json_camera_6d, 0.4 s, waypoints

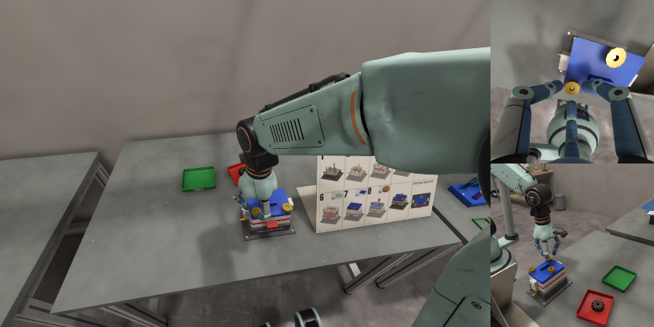R 32 122 557, 1 71 70, 99 7 -8, 35, tips 0 -25 146, 21 13 146, -23 12 146. Base. Camera 619, 0 -71 -70
{"arm": {"position": [0.032, 0.122, 0.557], "rotation": [0.110, -0.698, 0.708, 0.994, 0.072, -0.083], "gripper": 0.035, "thumb": [0.000, -0.025, 0.146], "index": [0.021, 0.013, 0.146], "middle": [-0.023, 0.012, 0.146]}, "base": [0.000, 0.000, 0.000]}

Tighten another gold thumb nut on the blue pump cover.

{"arm": {"position": [0.032, 0.124, 0.559], "rotation": [-0.733, -0.478, 0.484, 0.680, -0.514, 0.523], "gripper": 0.035, "thumb": [0.000, -0.025, 0.146], "index": [0.023, 0.014, 0.147], "middle": [-0.023, 0.013, 0.146]}, "base": [0.000, 0.000, 0.000]}
